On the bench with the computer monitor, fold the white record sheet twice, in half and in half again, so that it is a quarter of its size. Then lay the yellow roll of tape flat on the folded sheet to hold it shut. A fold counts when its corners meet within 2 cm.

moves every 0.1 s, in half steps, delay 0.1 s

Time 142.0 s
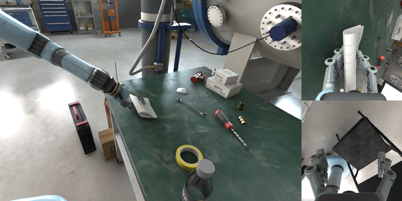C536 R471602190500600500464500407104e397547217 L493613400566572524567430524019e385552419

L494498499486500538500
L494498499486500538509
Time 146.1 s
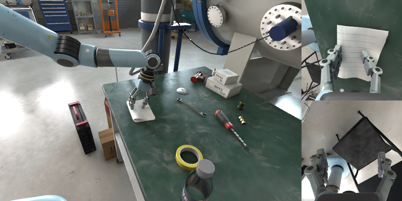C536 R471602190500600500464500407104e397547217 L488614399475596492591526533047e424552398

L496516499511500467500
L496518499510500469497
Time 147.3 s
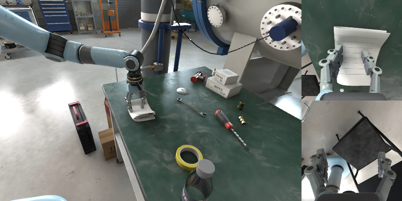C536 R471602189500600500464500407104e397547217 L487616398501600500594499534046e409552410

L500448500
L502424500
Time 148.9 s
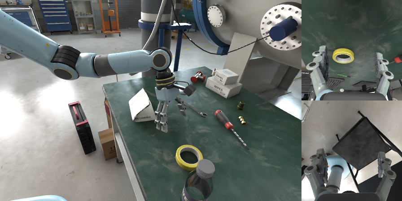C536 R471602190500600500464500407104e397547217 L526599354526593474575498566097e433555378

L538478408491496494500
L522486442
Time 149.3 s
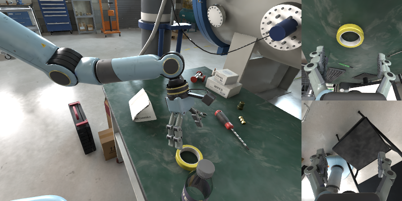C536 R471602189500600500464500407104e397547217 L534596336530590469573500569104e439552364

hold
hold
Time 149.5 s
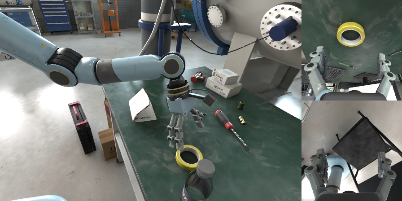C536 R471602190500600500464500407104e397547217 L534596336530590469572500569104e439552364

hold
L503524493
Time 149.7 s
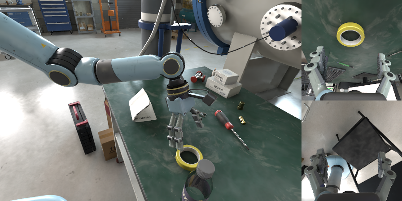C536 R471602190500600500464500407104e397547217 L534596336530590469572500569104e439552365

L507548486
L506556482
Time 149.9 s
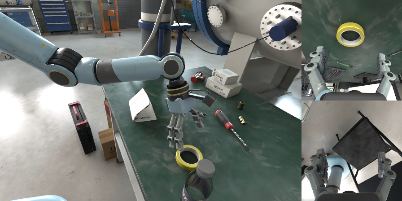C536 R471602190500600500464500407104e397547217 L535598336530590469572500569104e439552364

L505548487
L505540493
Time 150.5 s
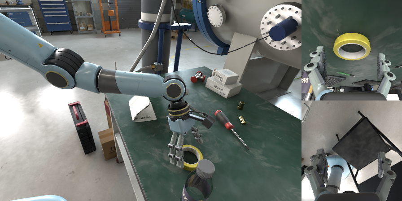C536 R471602190500600500464500407104e397547217 L536613332530590469572500569104e441550358

L500504500
hold
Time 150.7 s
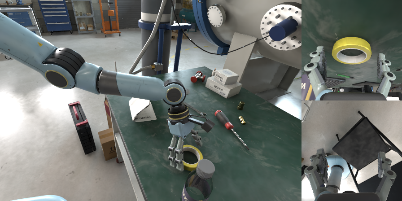C536 R471602190500600500464500407104e397547217 L537615332530590469572500569104e441550358

L498498500500500500471
hold
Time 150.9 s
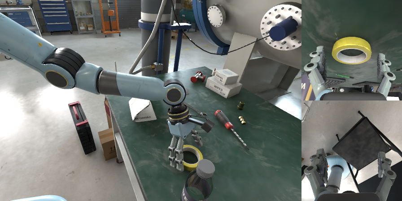C536 R471602190500600500464500407104e397547217 L537615332530590469572500569104e441550358

hold
hold
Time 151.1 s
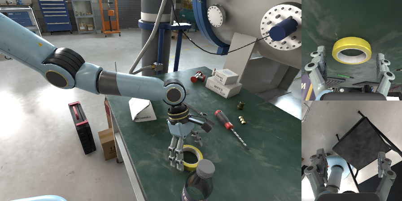C536 R471602190500600500464500407104e397547217 L536615332530590469572500569097e441550358

hold
hold
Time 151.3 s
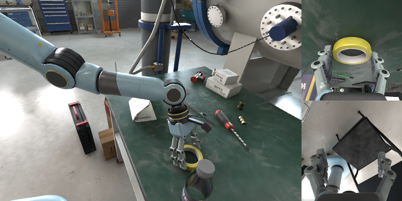C536 R471602190500600500464500407104e397547217 L536615332530590469572500569081e441550358

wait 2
L497470503500502500490
L493442508500504500500
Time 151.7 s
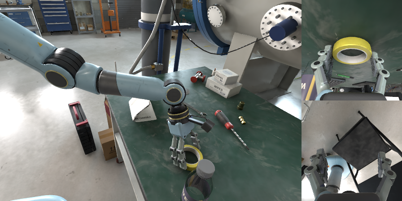C536 R471602190500600500464500407104e397547217 L536615332530590469572500569081e441550358

L481432525500510500500
L464438542500516500500
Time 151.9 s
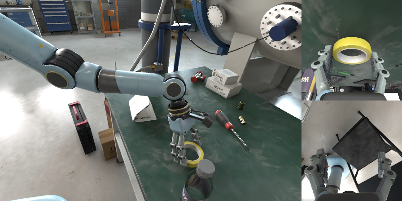C536 R471602190500600500464500407104e397547217 L536609333530590468573500568081e440551360

L453444557500522500500
L448448564498526500500
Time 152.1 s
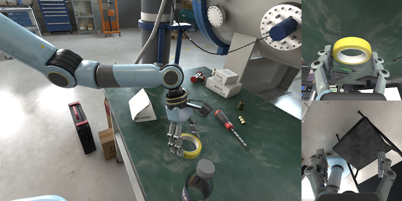C536 R471602189500600500464500407104e397547217 L533602337528590467577499564081e438554365

L443454567498528502500
L440462572500530502500
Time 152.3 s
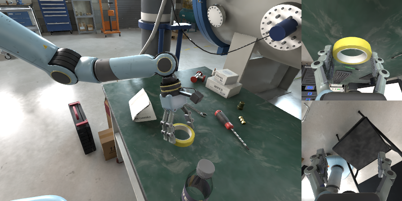C536 R471602190500600500464500407104e397547217 L527597344526590465582499557081e434555374

L438470575500532502500
L437478577498532500500
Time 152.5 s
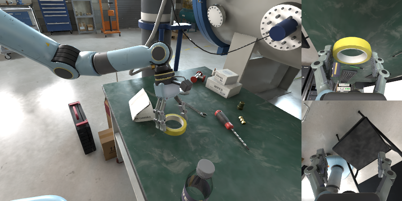C536 R471602189500600500464500407104e397547217 L520592353520590462589499546081e430554387

L435484579498532500500
L435488579500532502500
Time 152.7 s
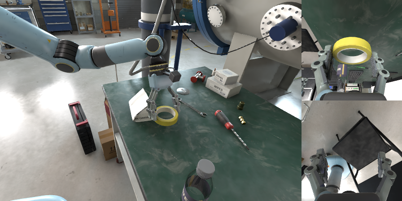C536 R471602190500600500464500407104e397547217 L513590361516590459594499535081e425551397

L435494579500532502500
L436498581500532502500
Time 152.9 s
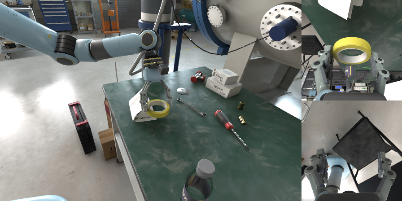C536 R471602190500600500464500407104e397547217 L506589369511590458597499524081e421547406

L434500582500532500500
L434502582500532500500
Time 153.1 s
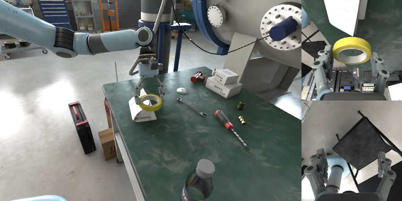C536 R471602190500600500464500407104e397547217 L501589376507590457599500516081e419545410

L433502580500532502500
L440502574500530502500
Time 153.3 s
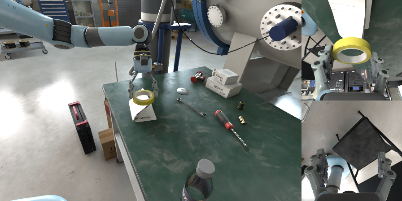C536 R471602190500600500464500407104e397547217 L494589384503590457600499504081e414539418

L463500547500520500500
L485498517
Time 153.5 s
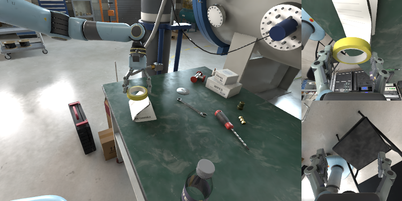C536 R471602190500600500464500407104e397547217 L488590392497590457600499493081e410533424

hold
hold
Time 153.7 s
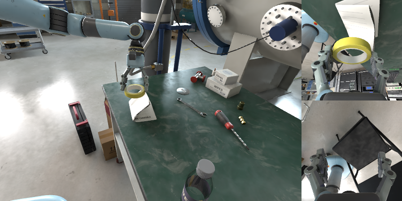C536 R471602190500600500464500407104e397547217 L486590394496590456599499489081e410531425

L507522505
L516546507
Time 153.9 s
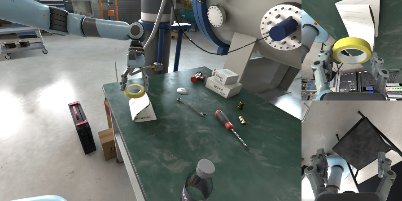C536 R471602189500600500464500407104e397547217 L486590394496590457599499489081e410531425

L522556506
L524554505
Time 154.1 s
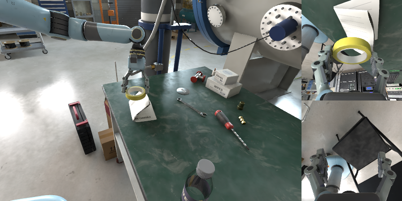C536 R471602190500600500464500407104e397547217 L488594395496590456599499489081e411536422

L521550504
L519546502
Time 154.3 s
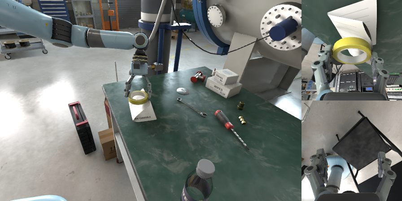C536 R471602190500600500465500407104e397547217 L490600396496590456599500489081e414541417

L515540503
L511536502
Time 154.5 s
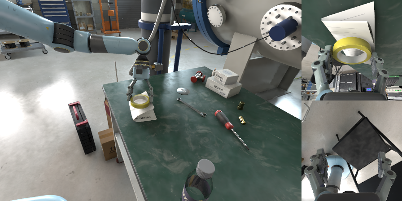C536 R471602190500600500464500407104e397547217 L492605396496590456599500489081e417544412

L507534503
L507532503
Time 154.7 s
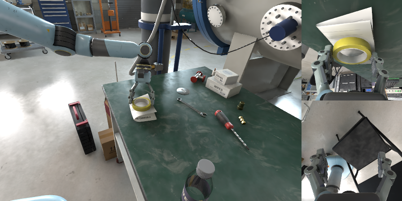C536 R471602190500600500464500407104e397547217 L494610396496590456599500489081e419547408

L504518501
hold
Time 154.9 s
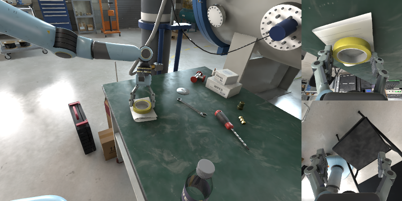C536 R471602190500600500464500407104e397547217 L495614396496590456599499490081e420547406

hold
hold
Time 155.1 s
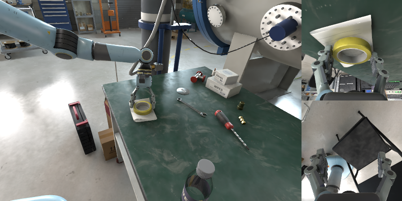C536 R471602190500600500464500407104e397547217 L495614396496590457599499490081e420547407

hold
L500500500500500502521
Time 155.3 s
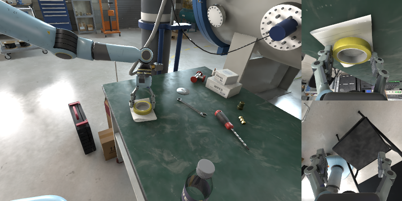C536 R471602190500600500464500407104e397547217 L495614396496590457599499490081e420547407

L500498500
L500496500500500500500
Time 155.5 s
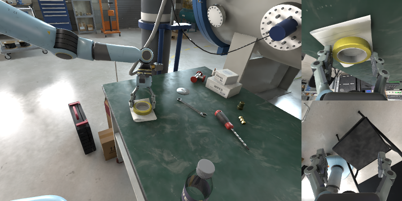C536 R471602190500600500464500407104e397547217 L495614396495590457599500490087e420547406

hold
hold
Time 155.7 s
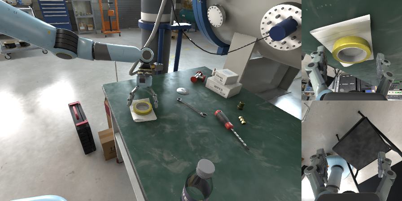C536 R471602190500600500464500407104e397547217 L495613397496590457599500490102e421547406

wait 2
L498494500
L498480500
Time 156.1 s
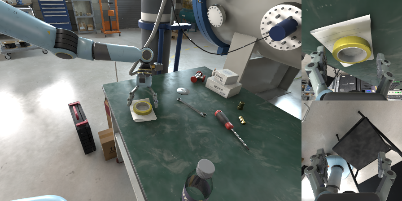C536 R471602190500600500464500407104e397547217 L495613397496590457599500490102e420547406

L500462500
L500446500
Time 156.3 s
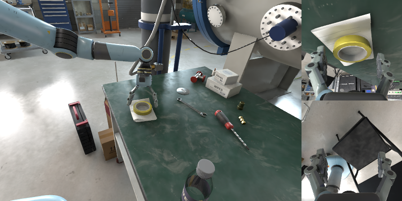C536 R471602190500600500464500407104e397547217 L495612397496590457599500490102e420547407

L498436502
L499428504
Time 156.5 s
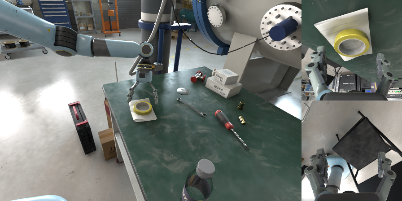C536 R471602190500600500464500407104e397547217 L495606397496590457599500490102e419545410

L499422506
L500418508
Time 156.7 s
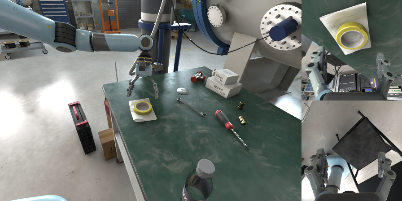C536 R471602190500600500464500407104e397547217 L495599397496590457599500490102e418542413

L500416508
L499434506
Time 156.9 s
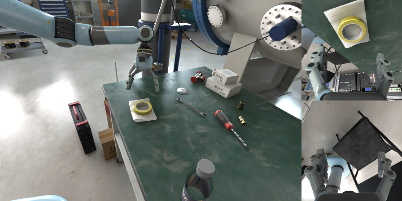C536 R471602190500600500464500407104e397547217 L495590398496590457599500490102e418537416

L498466502
hold
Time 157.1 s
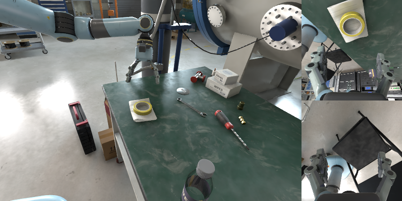C536 R471602190500600500464500407104e397547217 L495582399496590457599500490102e418534418

hold
hold
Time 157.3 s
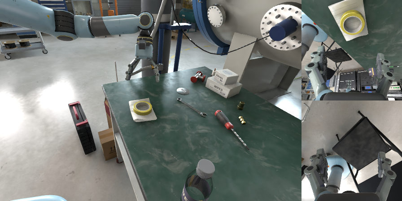C536 R471602190500600500464500407104e397547217 L495581399496590457599500490102e418533419

hold
hold
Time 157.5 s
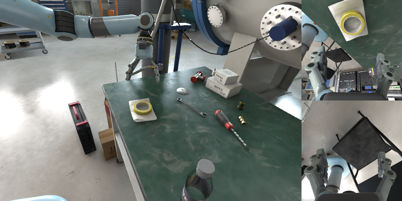C536 R471602190500600500464500407104e397547217 L495581399496590457599500490102e418533419

hold
hold
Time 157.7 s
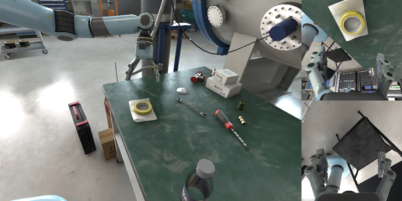C536 R471602190500600500464500407104e397547217 L495581399496590457599500490102e418533419

hold
hold
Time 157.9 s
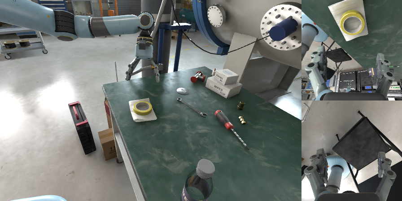C536 R471602190500600500464500407104e397547217 L495581399496590457599500490102e418533419

hold
hold
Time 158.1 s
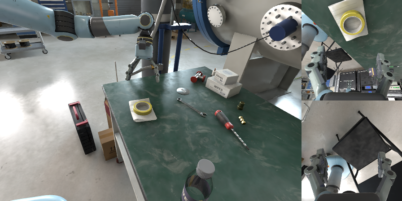C536 R471602190500600500464500407104e397547217 L495581399496590457599500490102e418533419

done
